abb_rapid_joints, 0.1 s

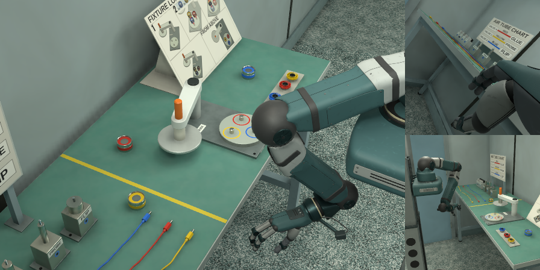R joints -47 94 128 -109 3, 272 251 814, 32 39 -86, 62 60 50, 57, tips 15 11 124, 21 83 125, 4 83 125. Torso joints 803. Base. Camera -50 1098 1989, 39 -64 -66, -86 -52 -1
MoveAbsJ [-46.9,94.3,127.9,-109.5,2.9], vmax, fine, tool0;
g_MoveTo 57.1;
Set_thumb [15.2,10.9,124.3];
Set_index [21.1,83.0,125.5];
Set_middle [4.1,83.0,125.2];
Set_torso [803.4];
Set_base [0.0,0.0,0.0];

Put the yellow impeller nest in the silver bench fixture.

MoveAbsJ [-44.6,80.9,137.3,-100.5,2.2], vmax, fine, tool0;
Set_thumb [15.4,10.6,124.3];
Set_index [21.1,83.2,125.5];
Set_middle [4.1,82.6,125.2];
Set_base [-0.1,0.0,0.0];
